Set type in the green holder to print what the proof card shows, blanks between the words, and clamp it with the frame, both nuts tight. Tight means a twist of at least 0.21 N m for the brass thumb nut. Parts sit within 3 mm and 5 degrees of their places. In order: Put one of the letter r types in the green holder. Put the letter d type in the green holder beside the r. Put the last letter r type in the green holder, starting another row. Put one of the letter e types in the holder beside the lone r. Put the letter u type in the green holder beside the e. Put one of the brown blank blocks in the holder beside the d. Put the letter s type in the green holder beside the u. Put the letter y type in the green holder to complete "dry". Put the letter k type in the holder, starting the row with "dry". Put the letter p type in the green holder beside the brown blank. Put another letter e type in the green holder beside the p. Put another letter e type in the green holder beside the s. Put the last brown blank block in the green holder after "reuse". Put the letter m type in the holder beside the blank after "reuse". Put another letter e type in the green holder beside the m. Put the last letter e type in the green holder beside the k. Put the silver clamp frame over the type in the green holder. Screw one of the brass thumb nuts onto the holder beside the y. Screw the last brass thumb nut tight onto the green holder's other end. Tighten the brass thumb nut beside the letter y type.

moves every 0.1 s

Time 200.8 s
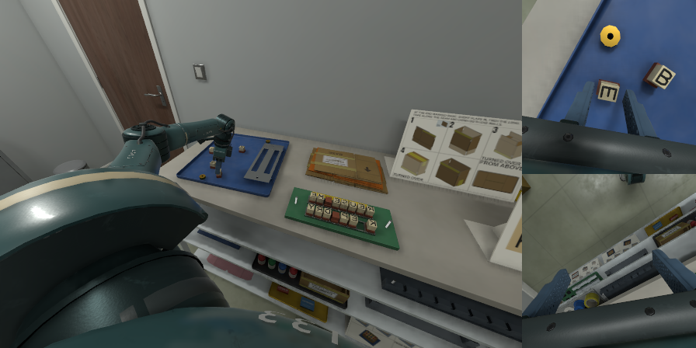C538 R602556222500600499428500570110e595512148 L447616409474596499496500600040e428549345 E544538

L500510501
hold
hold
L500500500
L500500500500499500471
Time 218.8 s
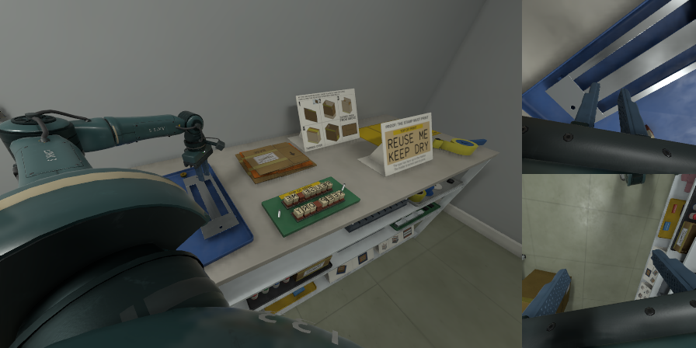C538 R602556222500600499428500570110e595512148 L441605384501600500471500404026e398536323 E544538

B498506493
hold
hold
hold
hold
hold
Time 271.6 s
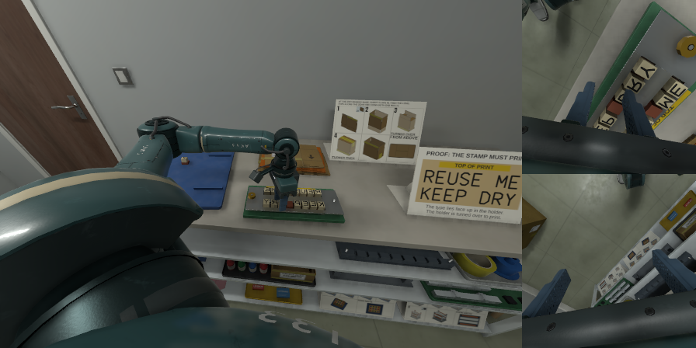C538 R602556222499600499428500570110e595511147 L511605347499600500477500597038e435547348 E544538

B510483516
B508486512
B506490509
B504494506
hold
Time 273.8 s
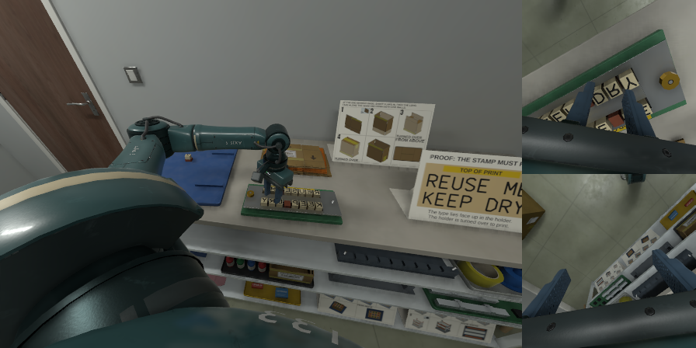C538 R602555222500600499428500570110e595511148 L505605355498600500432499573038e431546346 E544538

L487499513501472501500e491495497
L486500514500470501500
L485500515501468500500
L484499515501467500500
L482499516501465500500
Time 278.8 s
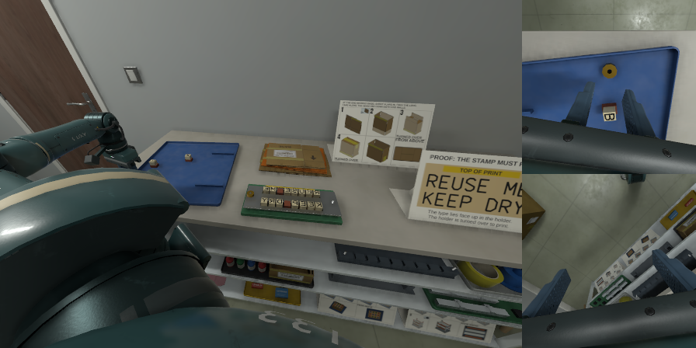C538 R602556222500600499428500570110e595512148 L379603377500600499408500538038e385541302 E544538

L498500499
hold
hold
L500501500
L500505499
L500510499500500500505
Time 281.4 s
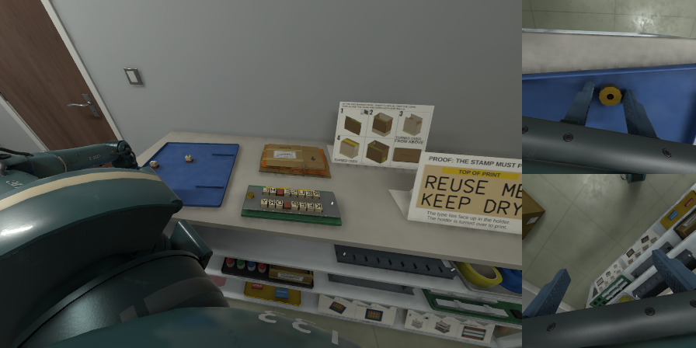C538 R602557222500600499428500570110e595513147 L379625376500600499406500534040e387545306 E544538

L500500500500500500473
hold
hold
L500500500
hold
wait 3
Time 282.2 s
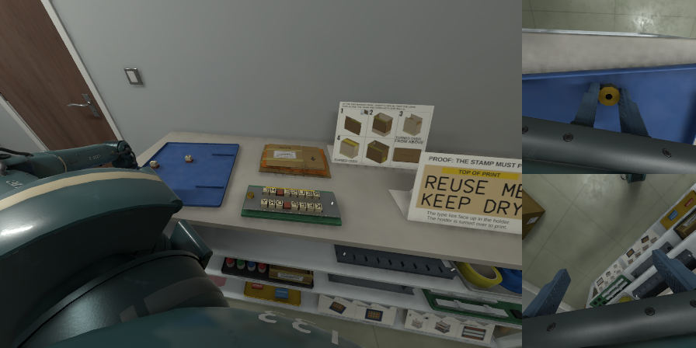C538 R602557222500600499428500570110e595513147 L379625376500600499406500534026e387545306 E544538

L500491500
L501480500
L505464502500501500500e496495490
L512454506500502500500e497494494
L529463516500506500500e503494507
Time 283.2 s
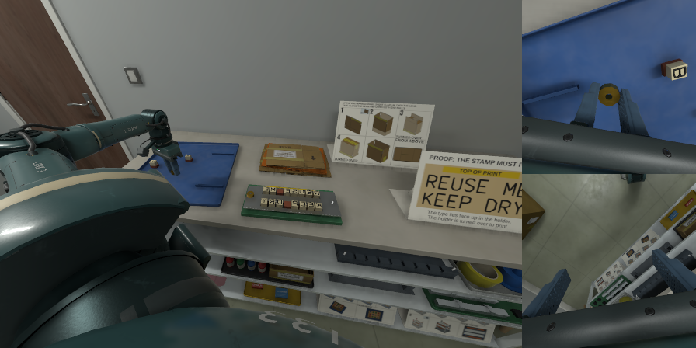C538 R602556222500600499428500570110e595512148 L413606392499600499417500555026e394541319 E544538

L561501526500512500500
L562501527500512500500
L561501528501512500500
L561501528501513499500
L561500528500513499500
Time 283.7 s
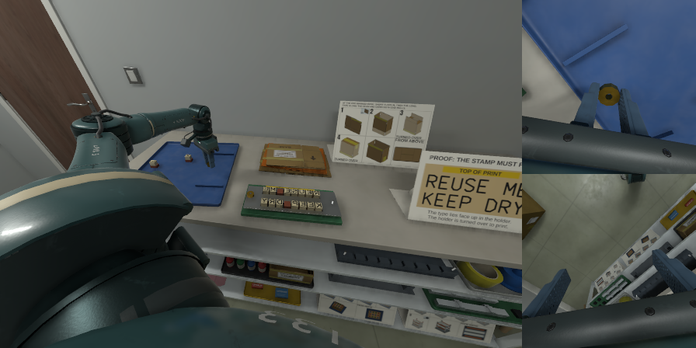C538 R602556222500600499428500570110e595512148 L442606405499600499430500571026e412540337 E544538

L563499527500512500500e553500531
L563499522501512500500e552498525
L563498516501513500500
L563498507501514500500
L565499499500515500500
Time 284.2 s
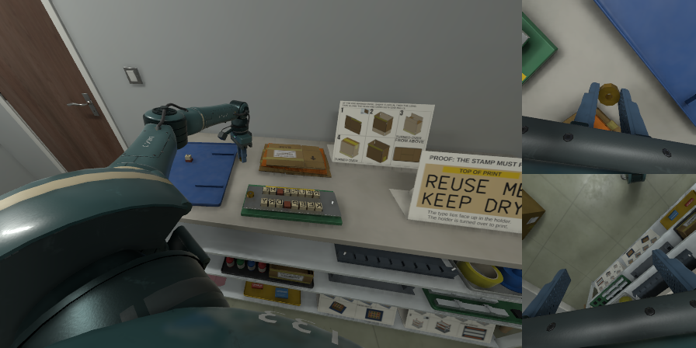C538 R602556222500600499428500570110e595512148 L475606414499600499449500586026e440541349 E544538

L564500490500514500500
L562500482500514500500
L558500475501513500500
L555499470500513499500
L552499465500512499500
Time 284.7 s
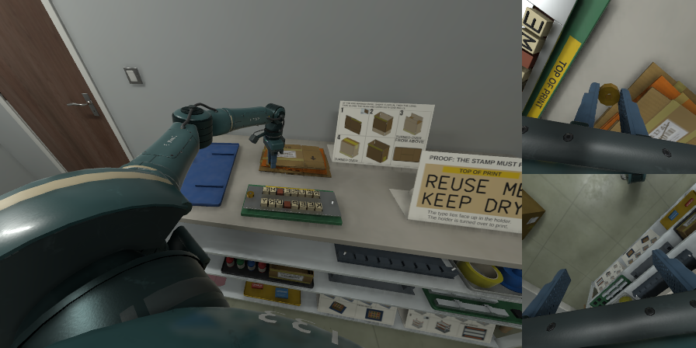C538 R602556222500600499428500570110e595512148 L510606402499600500474500597026e455541351 E544538

L551500462500512500500
L553500460500513500500
L553500459499513500500
L552500460499512500500e532496497
L551500460500512500500
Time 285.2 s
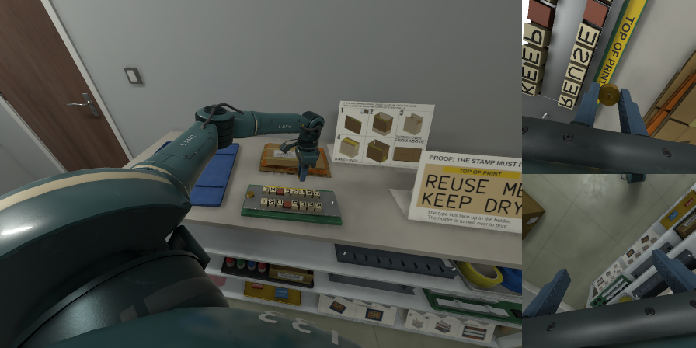C538 R602556222500600499428500570110e595512147 L537606380499600500497500600026e468540350 E544538

L552499459500512499500
L551500459500512500500
L550501460500511500500
L545503464500510500500
L532506475500508499500
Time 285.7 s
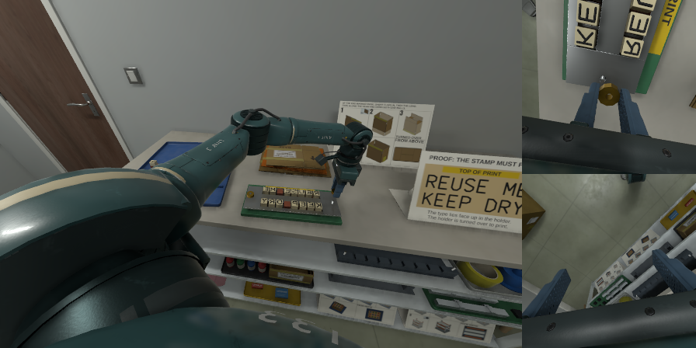C538 R602556222500600499428500570110e595512148 L562607360499600500517500599026e488541345 E544538

L519509486500505499500
L508508495
hold
L500501501
hold
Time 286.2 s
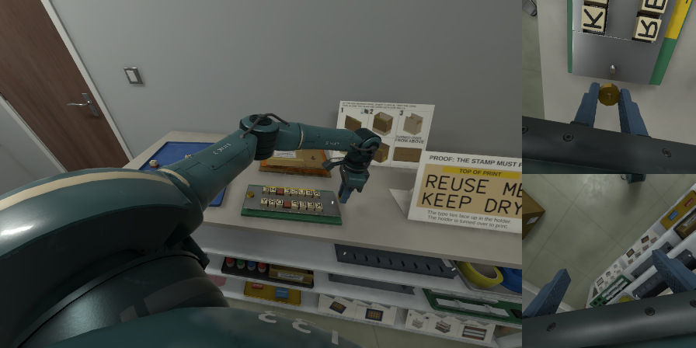C538 R602556222500600499428500570110e595512148 L566609358500600500520500598026e493543342 E544538

hold
hold
L496500500
L491500501
L487501502
L487503502
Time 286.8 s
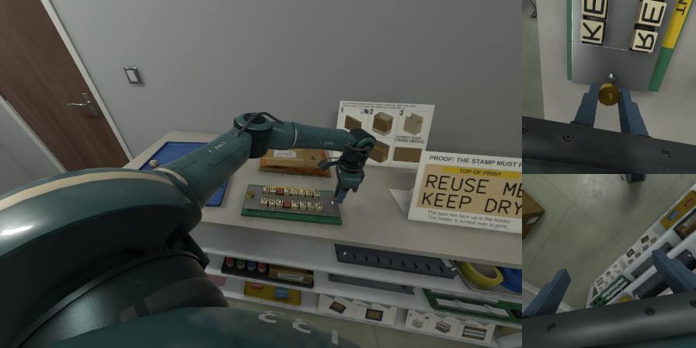C538 R602556222500600499428500570110e595512148 L562610358500600501520500598026e490542344 E544538

L490504501
L495505500
L498504501
hold
L500502501
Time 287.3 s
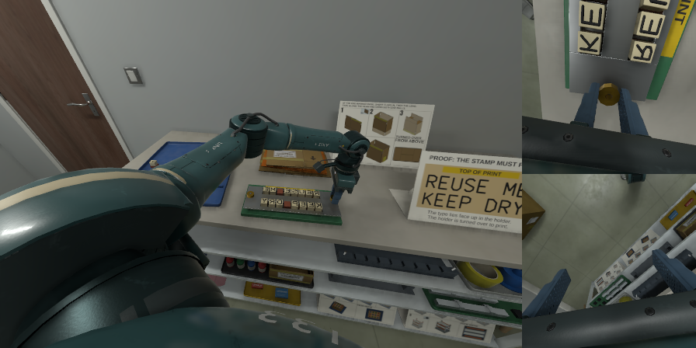C538 R602556222500600499428500570110e595512148 L560612359500600500520500598026e487543345 E544538

L500503500
L500504500
L500503500
hold
hold
hold
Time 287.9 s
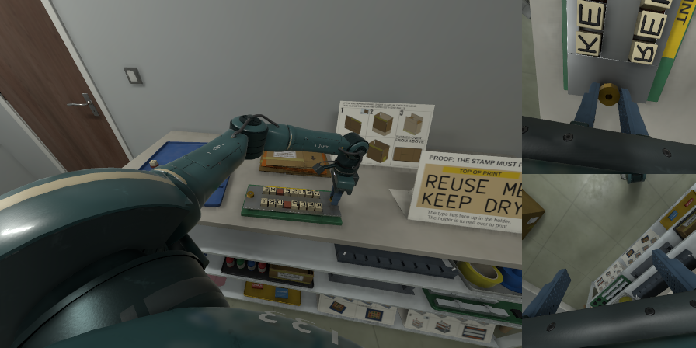C538 R602556222500600499428500570110e595512148 L560613359500600500520500598026e487544345 E544538

L501502500
L501503500
L501504499
L501503499
hold
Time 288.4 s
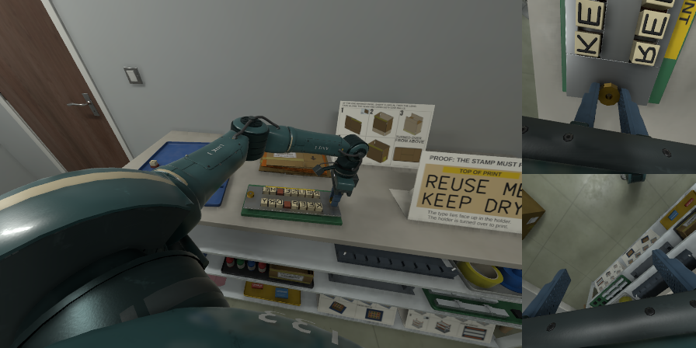C538 R602556222500600499428500570110e595512147 L560615359499600500520500598026e488545345 E544538

hold
L501500500500524500500
L501500500500549500500
L501500500500560500500
L501500500500560500500
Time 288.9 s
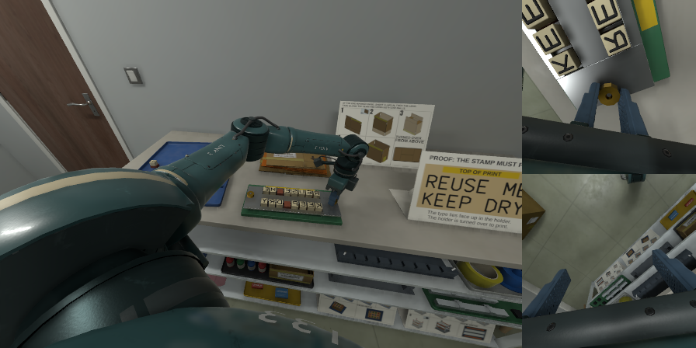C538 R602556222500600499428500570110e595512148 L559615359499600501568500573026e488545345 E544538

L501500500500560500500
L501500500500561500500
L501500500500560500500
L501500500500560500500
L501500500500560500500
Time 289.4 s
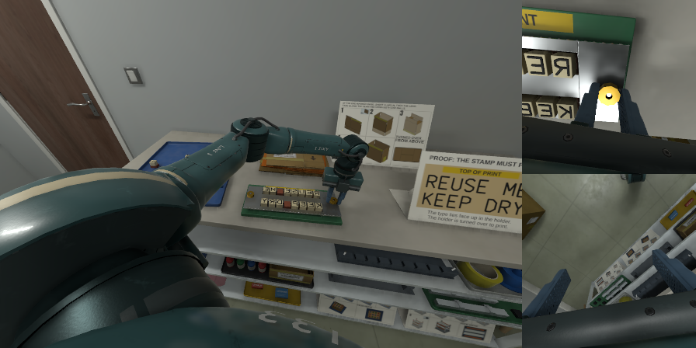C538 R602556222500600499428500570110e595512148 L559615360500600501593500464026e488546345 E544538

L501500500500560500500
L501500500500561500500
L501500500500561500500
L501500500500560500500
L501500500500560500500
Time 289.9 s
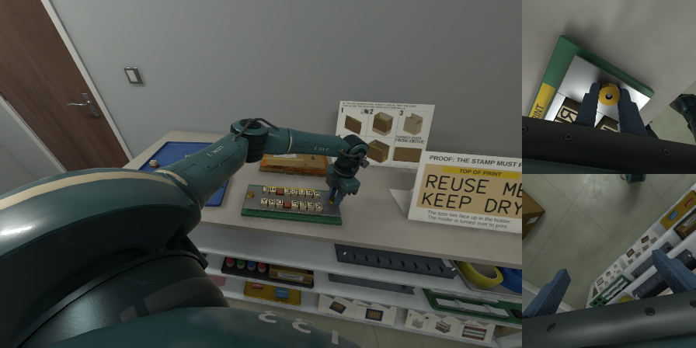C538 R602556222500600499428500570110e595512148 L560615361501600500510500401025e488546345 E544538

L501499500500559500500
L501499500500559500500e501497500
L501499500500560500500
L501499500500560500500
L501499500500560500500
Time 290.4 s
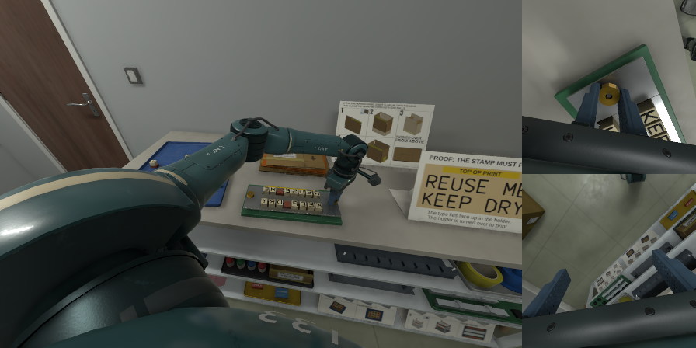C538 R602556222500600499428500570110e595512148 L561615360501600499417500444025e488546345 E544538

L501499500500560500500
L501499500500559500500
L501500500500560500500
L501499500500560500500
L501499500500559500500
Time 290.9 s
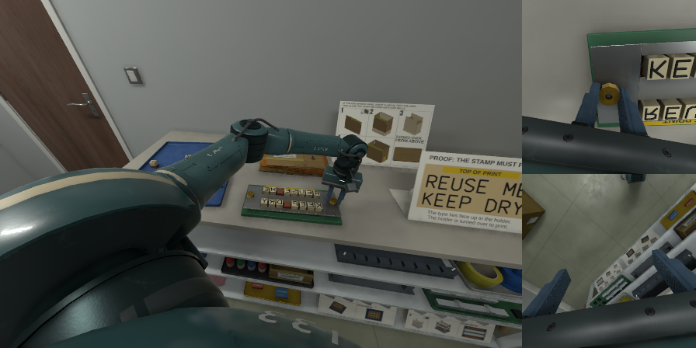C538 R602556222500600499428500570110e595512148 L561615359500600499412500548025e488546345 E544538

L501499500500559500500
L501499500500556500500
L501499500500536500500
hold
hold
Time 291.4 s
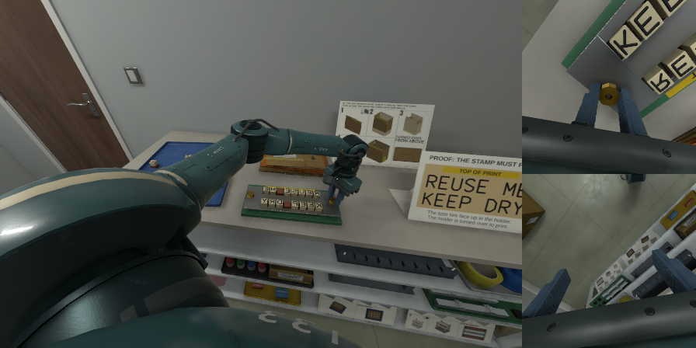C538 R602556222500600499428500570110e595512148 L560615359499600499459500591025e488547345 E544538

hold
L501499500500500500515
L501499500500500500511
hold
L500500500
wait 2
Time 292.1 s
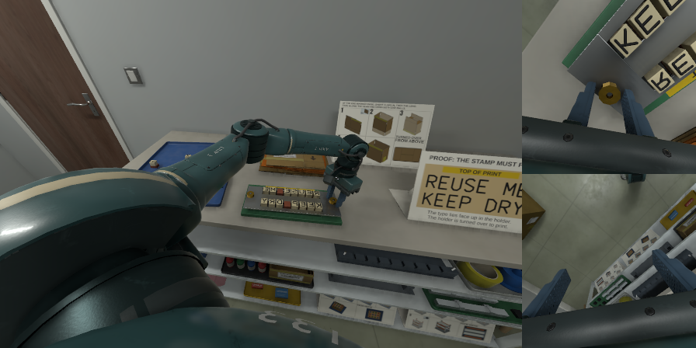C538 R602556222500600499428500570110e595512148 L561615359499600499459500591036e488547345 E544538

L500500500500487500500
L500500500500465500500
L500500500500448500500
L500500500500443500500e499496500
L500500500500442500500
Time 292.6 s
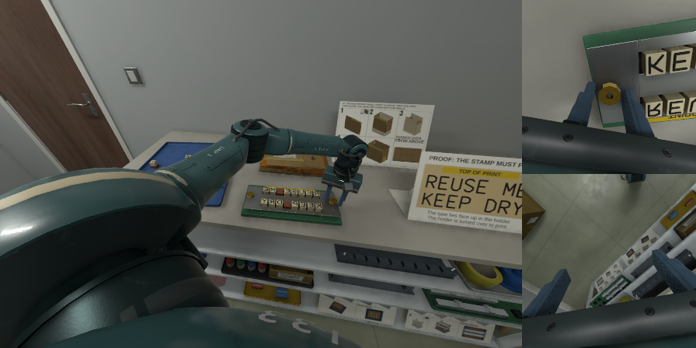C538 R602557222500600499428500570110e595513147 L561615359500600499408500539036e488547345 E544538

L500500500500443500500
L500501500500441500500
L500500501500441500500
L500500500500442500500
L499500500500442500500
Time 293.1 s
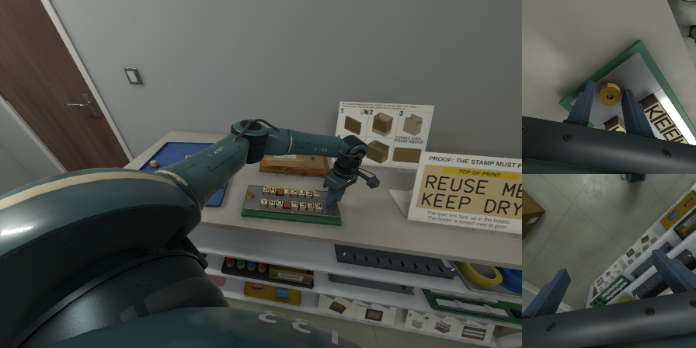C538 R602557222500600499428500570110e595512147 L561615360501600499422500438036e488547345 E544538

L500500500500442500500
L500500500500443500500
L500500500500442500500
L500500500500442500500
L500500500500442500500e500496500
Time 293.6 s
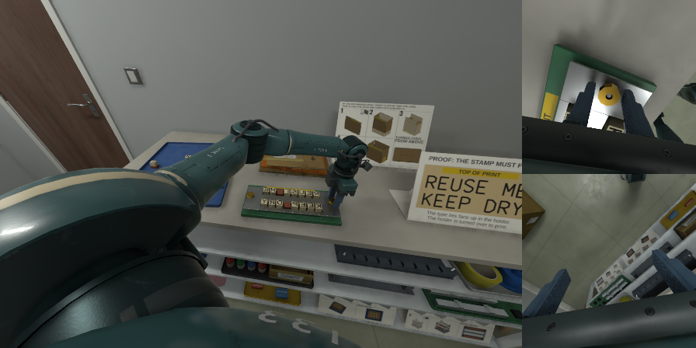C538 R602557222500600499428500570110e595512147 L560615361501600500515500401036e488547345 E544538

L500500500500442500500
L500499500500442500500
L500500500500442500500
L500500500500442500500
L500500500500443500500
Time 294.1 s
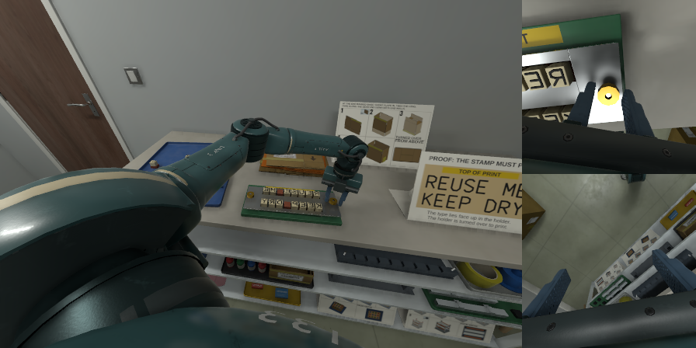C538 R602557222500600499428500570110e595512147 L559615360500600501594500465036e488546345 E544538

L500500500500442500500
L500500500500443500500
L500500500500442500500
L500500500500442500500
L500500499500443500500
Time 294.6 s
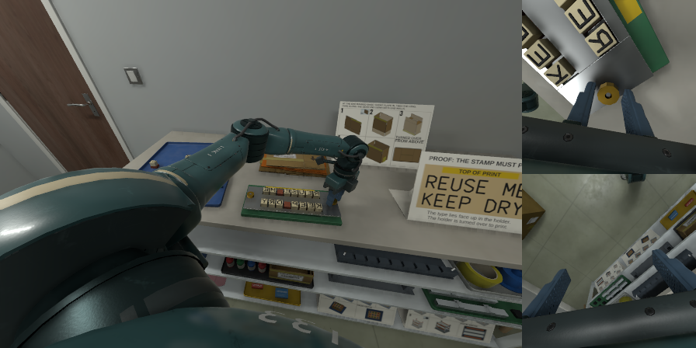C538 R602557222500600499428500570110e595512148 L559615359500600501577500564036e488546345 E544538

L499500499500442500500e502496501
L499500500500455500477
L500499501500477500500
L500499500
hold
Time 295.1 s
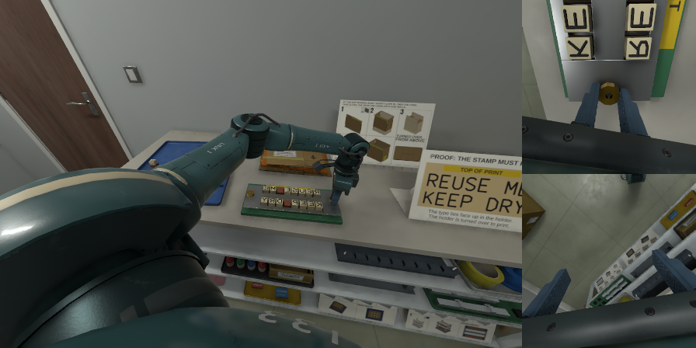C538 R602555222500600499428500570110e595511148 L559613359499600501535500594025e488543345 E544538

hold
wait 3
L500500500499513500500
L500500500499535500500
L500500500500551500500
L500500500500556500500
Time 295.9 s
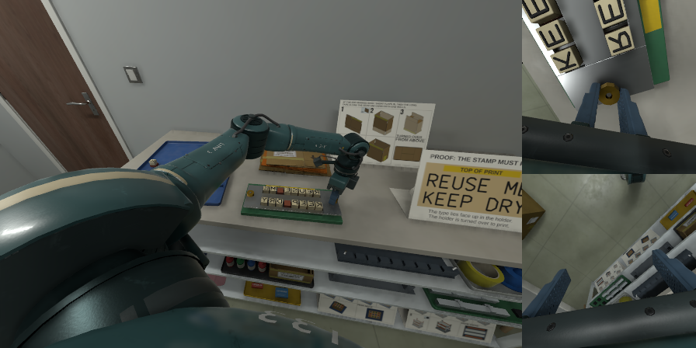C538 R602555222500600499428500570110e595511148 L559613359500600501571500571025e488544345 E544538

L500500500500558500500
L500500500500558500500
L500500500500558500500
L501500500500558500500
L501500500500558500500
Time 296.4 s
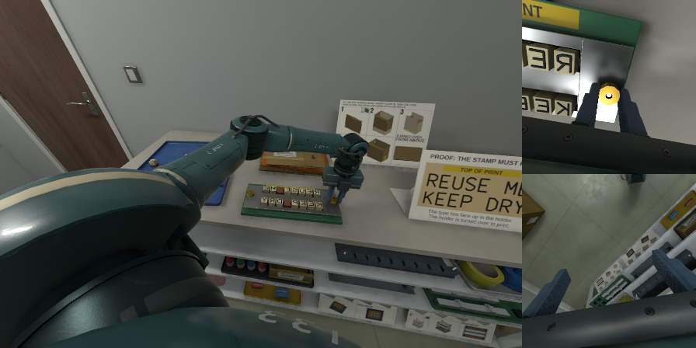C538 R602555222500600499428500570110e595511148 L559613360500600501596500473025e488544345 E544538

L501500499500558500500
L501501500500558500500
L501501500500558500500e500498499
L501501500500559500500
L501501500500558500500
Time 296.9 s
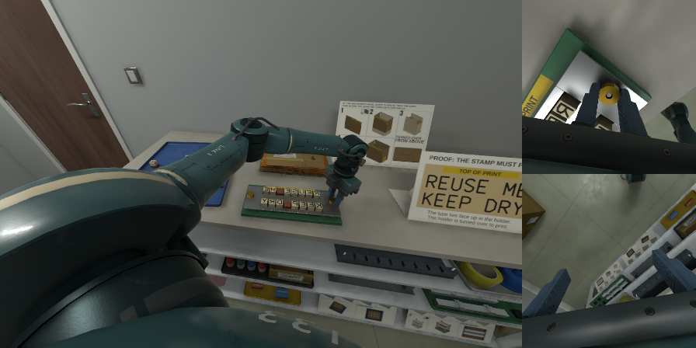C538 R602556222500600499428500570110e595512148 L560615361501600500534500406025e488545345 E544538

L501501500500557500500
L501501500500559500500
L501501500500558500500
L501501500500558500500
L501501500500558500500
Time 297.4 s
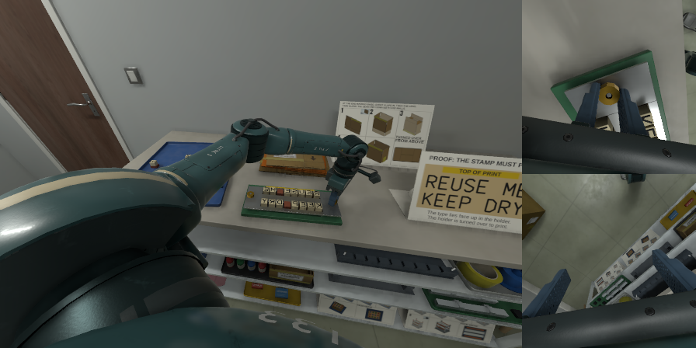C538 R602556222500600499428500570110e595512148 L561615361500600499427500432025e488546345 E544538

L501500500500558500500
L501500500500558500500
L501500500500558500500
L501500500500558500500
L501500500500558500500
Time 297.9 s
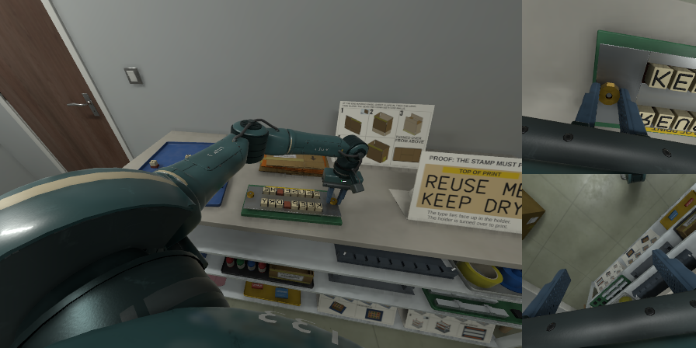C538 R602556222500600499428500570110e595512148 L561615359499600499405500530025e488547345 E544538

L501500500500558500500
L500500500500558500500
L500500500500545500500
L500500500500523500500
L500500500500507500500
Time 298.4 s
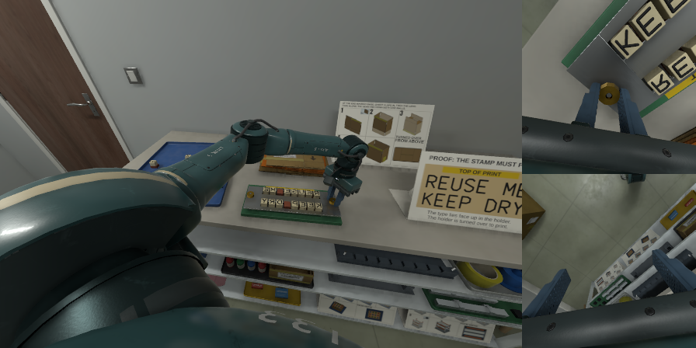C538 R602556222500600499428500570110e595512148 L560615359499600500458500591025e488547345 E544538

hold
hold
L500500500500500500514
L500500500500500500511
hold
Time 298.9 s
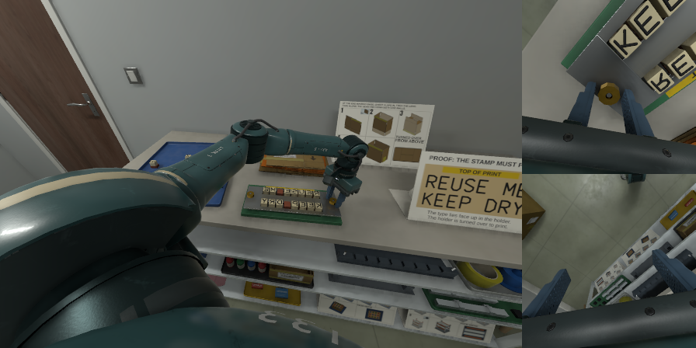C538 R602556222500600499428500570110e595512148 L560615359499600500459500591036e488547345 E544538

hold
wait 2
L500500500500487500500
L500500500500465500500
L500501500500448500500e501497500
L500501500500442500500
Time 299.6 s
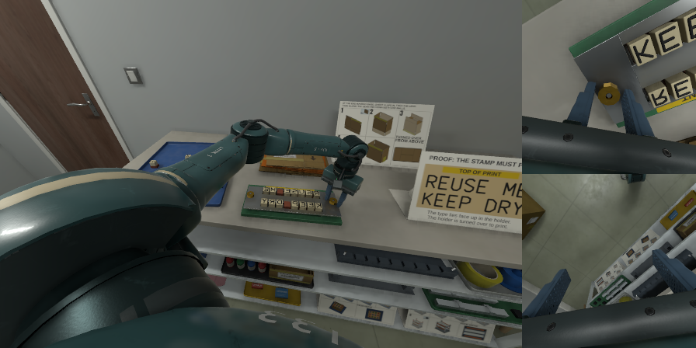C538 R602556222500600499428500570110e595512148 L561615359499600500424500565036e488546345 E544538

L501500500500442500500
L500500500500442500500
L500500500500443500500
L500500500500443500500
L500500500500442500500
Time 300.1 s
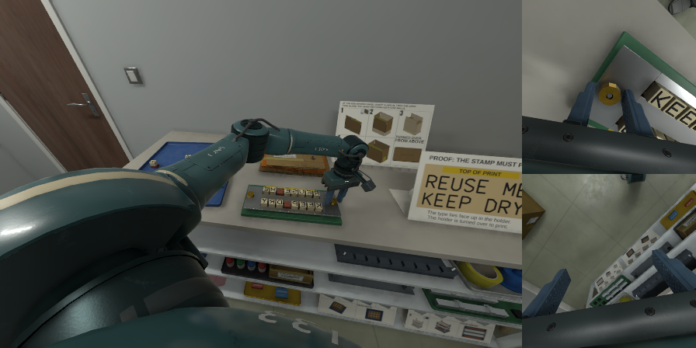C538 R602556222500600499428500570110e595512148 L561615360500600499406500466036e488546345 E544538

L500500500500442500500
L500500500500442500500
L500500500500442500500
L500500500500443500500
L500500499500442500500e498496500
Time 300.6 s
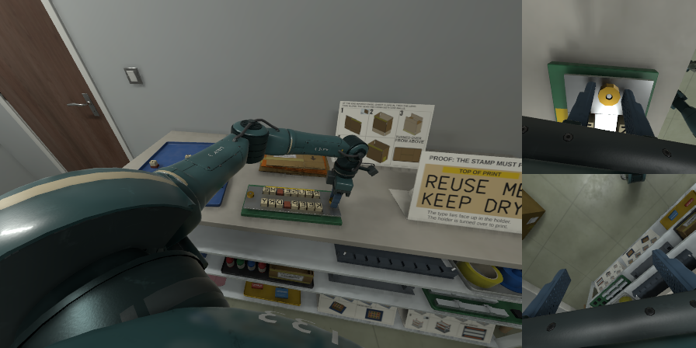C538 R602556222500600499428500570110e595512148 L560615361501600499484500401036e488547345 E544538

L500500499501443500500
L500500500501442500500
L500500500500442500500
L499500501500442500500
L499500501500441500500
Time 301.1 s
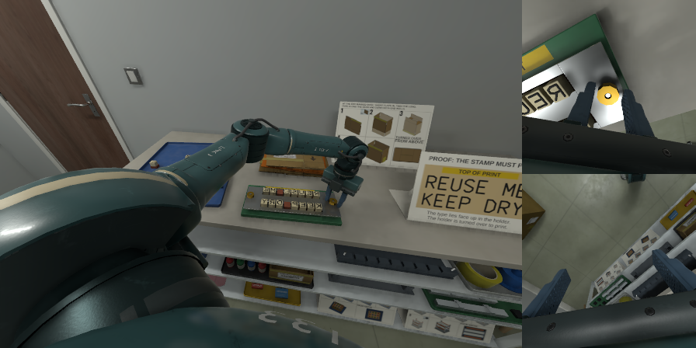C538 R602557222500600499428500570110e595512147 L559616361500600501578500437036e488546345 E544538

L500500500500442500500
L500500499500443500500
L500500499500443500500
L500500500500442500500
L500500500500442500500e500496500
